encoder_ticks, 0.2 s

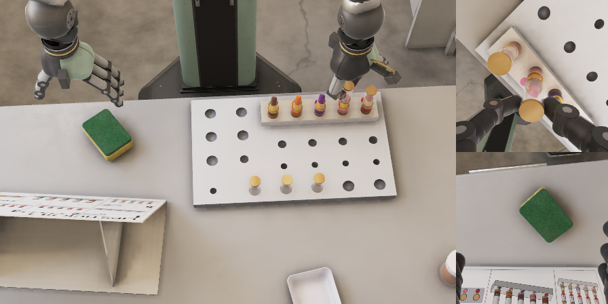R joints -34 142 36 124 -57 27 73, 450 -250 1077, 0 0 -100, 0 100 0, 126, tips 0 -75 145, 23 74 147, 0 74 147, -23 74 147. L joints 127 49 -126 126 -74 16 -63, 425 263 1022, -4 3 -100, 72 -70 -5, 17, tips 0 18 145, 23 -86 141, 0 -17 146, -23 -85 142. Torso joints 764. Base. Camera 1197 31 2255, -46 0 -89, 3 100 -2
1666,3663,2456,3456,1403,2361,2880,126,0,-75,145,23,74,147,0,74,147,-23,74,147,3488,2607,618,3482,1209,2230,1332,17,0,18,145,23,-86,141,0,-17,146,-23,-85,142,764,0,0,2048

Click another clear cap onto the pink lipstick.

1666,3663,2456,3455,1403,2361,2880,126,0,-75,145,23,74,147,0,74,147,-23,74,147,3480,2606,616,3481,1214,2222,1333,2,0,15,144,23,-85,141,0,-10,145,-23,-85,141,764,0,0,2048
